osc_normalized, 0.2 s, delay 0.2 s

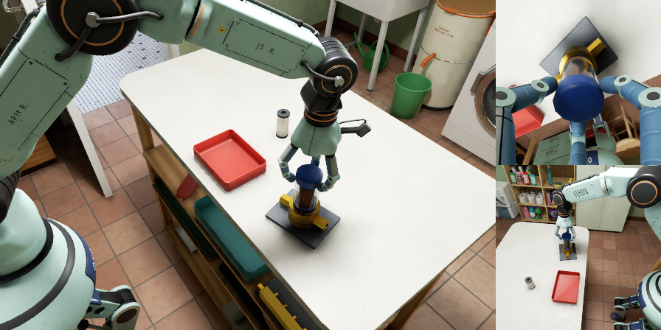R 528 -201 152, -1 0 -100, -83 -56 1, 55, tips 0 -35 146, 30 18 146, -31 18 146. Camera 137 -587 720, 37 60 -71, 85 -53 -1

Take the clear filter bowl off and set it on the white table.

[0.001, -0.001, -0.002, 0.009, -0.006, 0.693, 0.49, 0.000, 0.102, -0.036, -0.117, -0.072, -0.057, 0.122, -0.070, -0.051]
